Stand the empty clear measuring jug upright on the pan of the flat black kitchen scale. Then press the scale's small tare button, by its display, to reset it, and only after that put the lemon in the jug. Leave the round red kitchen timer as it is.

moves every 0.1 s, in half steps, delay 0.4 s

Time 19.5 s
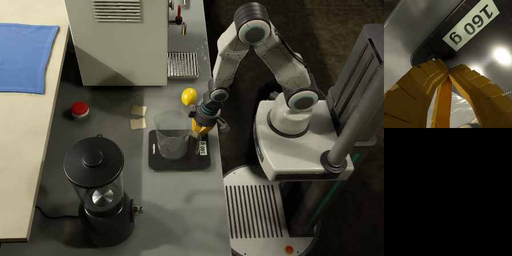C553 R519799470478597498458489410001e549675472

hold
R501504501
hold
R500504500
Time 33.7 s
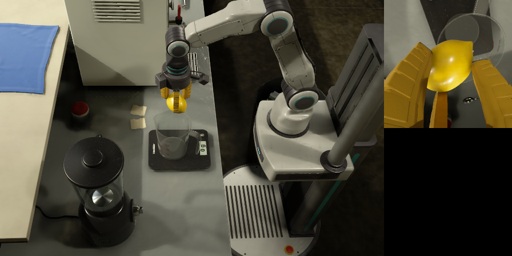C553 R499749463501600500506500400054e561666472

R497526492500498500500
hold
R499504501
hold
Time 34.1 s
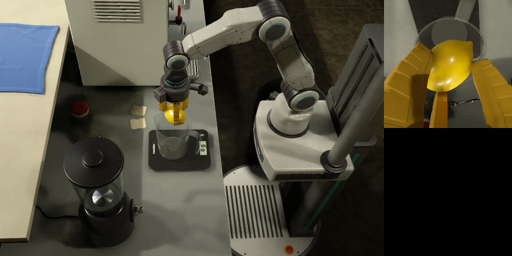C553 R498753455500600500515500401054e559668468

hold
R501498501
hold
hold
R500498503
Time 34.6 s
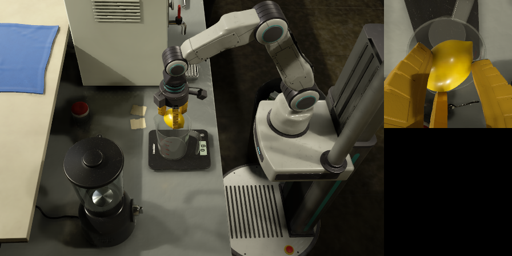C553 R498756455500600500516500401054e557669467

hold
R500498503
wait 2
R500504503
R500510503
R500516503
R499520501
R499526501
R500532503
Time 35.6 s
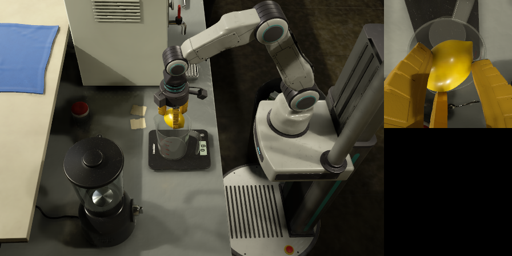C553 R498756455500600500516500401054e558669467

R500534503
R499532501
R500532500
R500532500
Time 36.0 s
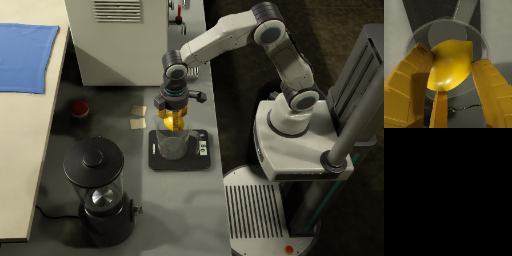C553 R498761455500600500516500401054e556670467

R499528501
R500522503
R500516503
R500510503
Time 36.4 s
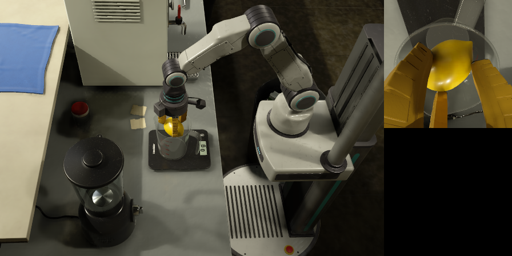C553 R498768455500600500516500401054e553672466

R501506501
hold
hold
R500498503
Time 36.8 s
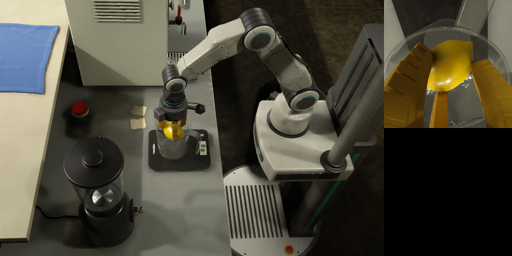C553 R498774455500600500516500401054e550674466

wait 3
R499500501
hold
hold
R500498503
hold
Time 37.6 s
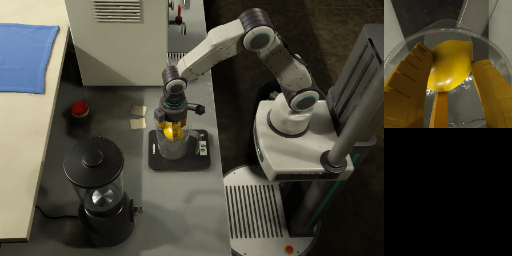C553 R498775455500600500516500401054e550674466

R500502503
R500506503
R500510503
R500510503
R501510501
R501510501
